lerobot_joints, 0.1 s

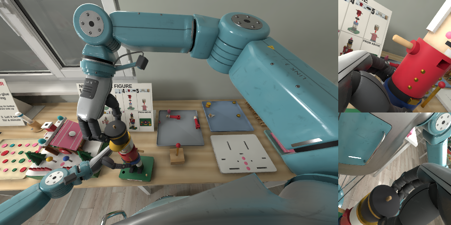R joints 107 3 -90 82 137 -79 -69, 323 83 366, 1 0 -100, -82 57 -1, 41, tips 15 19 124, 24 78 126, 6 71 124. L joints 18 60 -57 116 135 -15 -16, 324 85 156, -26 -90 -34, -96 28 1, 48, tips 14 -13 124, 24 -75 126, 7 -76 125. Torso joints 419. Base. Head -16 48. Camera 111 -22 624, 64 -18 -74, -28 -96 0
{"right_j1.pos": 106.6, "right_j2.pos": 3.5, "right_j3.pos": -89.5, "right_j4.pos": 81.6, "right_j5.pos": 136.9, "right_j6.pos": -79.0, "right_j7.pos": -69.1, "right_grip.pos": 43, "right_thumb_x.pos": 14.6, "right_thumb_y.pos": 18.6, "right_thumb_z.pos": 124.0, "right_index_x.pos": 24.3, "right_index_y.pos": 78.2, "right_index_z.pos": 125.6, "right_middle_x.pos": 6.2, "right_middle_y.pos": 71.1, "right_middle_z.pos": 124.3, "left_j1.pos": 18.3, "left_j2.pos": 59.7, "left_j3.pos": -56.6, "left_j4.pos": 116.0, "left_j5.pos": 134.9, "left_j6.pos": -14.8, "left_j7.pos": -16.2, "left_grip.pos": 50, "left_thumb_x.pos": 14.1, "left_thumb_y.pos": -12.7, "left_thumb_z.pos": 124.4, "left_index_x.pos": 24.2, "left_index_y.pos": -75.5, "left_index_z.pos": 125.7, "left_middle_x.pos": 6.7, "left_middle_y.pos": -76.0, "left_middle_z.pos": 125.0, "t1.pos": 418.9, "forward.pos": 0.0, "left.pos": 0.0, "turn_left.pos": 0.0, "pan.pos": -16.0, "tilt.pos": 48.1}

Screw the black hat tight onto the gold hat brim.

{"right_j1.pos": 106.5, "right_j2.pos": 3.8, "right_j3.pos": -89.5, "right_j4.pos": 82.0, "right_j5.pos": 136.9, "right_j6.pos": -78.9, "right_j7.pos": -69.0, "right_grip.pos": 27, "right_thumb_x.pos": 17.1, "right_thumb_y.pos": 25.2, "right_thumb_z.pos": 123.4, "right_index_x.pos": 23.7, "right_index_y.pos": 72.3, "right_index_z.pos": 124.9, "right_middle_x.pos": 6.2, "right_middle_y.pos": 69.9, "right_middle_z.pos": 124.1, "left_j1.pos": 18.0, "left_j2.pos": 59.7, "left_j3.pos": -56.4, "left_j4.pos": 116.0, "left_j5.pos": 135.0, "left_j6.pos": -14.6, "left_j7.pos": -16.4, "left_grip.pos": 34, "left_thumb_x.pos": 16.1, "left_thumb_y.pos": -39.3, "left_thumb_z.pos": 119.9, "left_index_x.pos": 23.0, "left_index_y.pos": -64.0, "left_index_z.pos": 123.7, "left_middle_x.pos": 5.9, "left_middle_y.pos": -63.0, "left_middle_z.pos": 122.0, "t1.pos": 418.8, "forward.pos": 0.0, "left.pos": 0.0, "turn_left.pos": 0.0, "pan.pos": -15.9, "tilt.pos": 48.1}
